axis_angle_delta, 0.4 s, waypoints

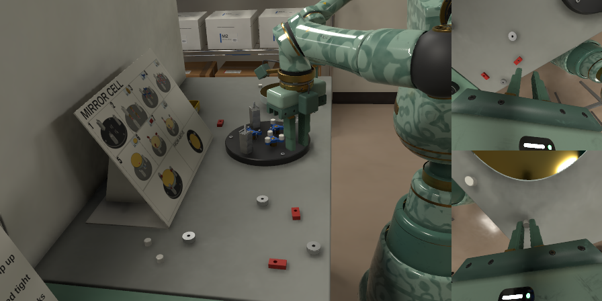R 380 -336 32, 0 0 -100, 95 -32 0, 13. L 384 326 155, 0 0 -100, -73 -68 0, 22. Base. Camera 330 1147 587, 21 -85 -48, -98 -20 -8

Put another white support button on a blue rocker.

right position: 1.7 5.9 6.0; rotation: -0.06 0.94 0.33 0.1; gripper: 0.0
left position: 0.0 0.0 0.0
base: 0.0 0.0 0.0
